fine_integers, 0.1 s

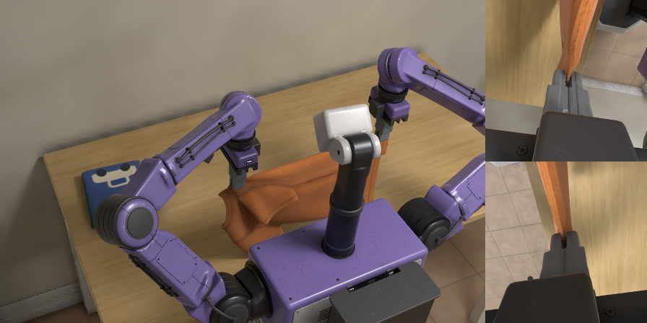R 312 -290 343, 1 0 -100, 100 -1 1, 3. L 313 100 343, 0 0 -100, -100 0 0, 4. Base. Camera -642 590 1466, 63 -33 -70, -44 -90 3
31191,-28995,34261,22295,22071,63,340,31312,10046,34315,-22145,22229,-14,397,0,0,0

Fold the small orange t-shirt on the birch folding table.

29462,-28907,35750,22214,22186,-69,106,29627,10038,35806,-22161,22246,70,108,-1,0,0
